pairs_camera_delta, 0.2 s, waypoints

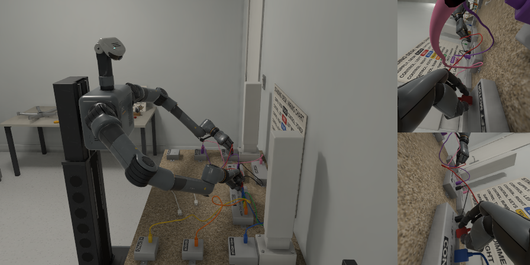R 196 262 1484, 61 74 28, 34 -57 75, 0, tips 9 37 121, 25 61 126, 6 45 64, -14 43 56. L 196 109 1922, 67 72 17, -24 -1 97, 2, tips 12 -35 122, 25 -61 125, 6 -45 63, -14 -43 56. Base. Camera 808, 0 -94 -34

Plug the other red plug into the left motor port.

R: position x=+5 y=+14 z=-5 rotation rx=-0.8 ry=+0.1 rz=+0.7 thumb thumb_x=+12 thumb_y=+28 thumb_z=-13 index index_x=-3 index_y=-37 index_z=-20 ring ring_x=+0 ring_y=+0 ring_z=+0 | L: position x=+2 y=+8 z=+7 rotation rx=+0.7 ry=-0.6 rz=+0.6 grip=-2 thumb thumb_x=+12 thumb_y=-28 thumb_z=-12 index index_x=-3 index_y=+35 index_z=-19 middle middle_x=+0 middle_y=+0 middle_z=+0 ring ring_x=+0 ring_y=+0 ring_z=+0 | base forward=+0 left=+0 turn_left=+0.0
